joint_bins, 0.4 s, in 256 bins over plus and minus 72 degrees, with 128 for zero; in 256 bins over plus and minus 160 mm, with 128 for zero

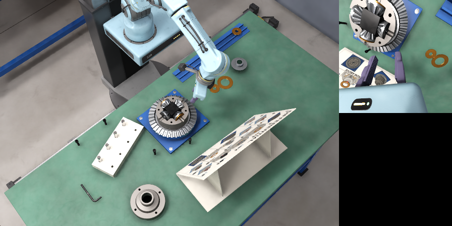R joints 13 36 10 81 -51 93 -63, 587 -125 162, -24 -27 -93, -63 78 -7, 41. Torso joints 486. Base. Camera 1175 -712 1453, -39 30 -87, 66 75 -4

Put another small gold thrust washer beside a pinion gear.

117 127 127 141 116 123 130 168 128 128 128 128
